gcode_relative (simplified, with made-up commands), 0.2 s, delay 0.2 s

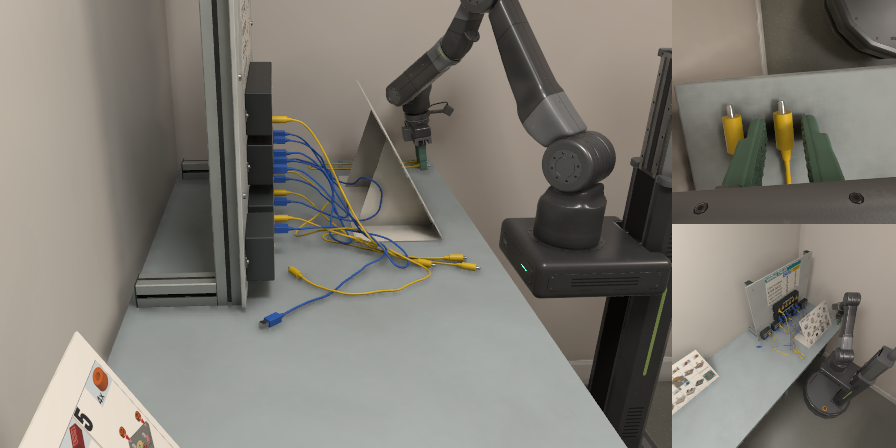R 300 -449 14, -17 0 -99, 0 100 0, 27. Base. Camera 714 1318 613, -9 -91 -40, -100 9 2

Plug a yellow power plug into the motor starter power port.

G91 G1 X0.0 Y0.0 Z0.0 A0.0 B0.0 C0.0 S0.0
